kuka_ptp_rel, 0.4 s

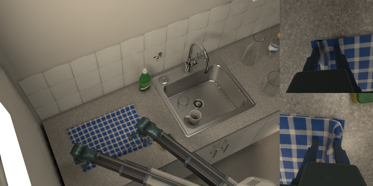R joints -68 175 183 0 -90 117, 332 538 930, 0 0 -100, -75 -66 0, 28. L joints 88 112 132 0 -90 46, 76 816 929, 0 0 -100, 72 69 0, 28. Torso joints 680. Camera -387 295 2710, 50 18 -85, 33 -95 -1

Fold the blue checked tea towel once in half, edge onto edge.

R: PTP_REL {A1 0.08, A2 -0.1, A3 -0.1, A4 0.06, A5 0.00, A6 -0.08}
SET_torso({t1 1.2})
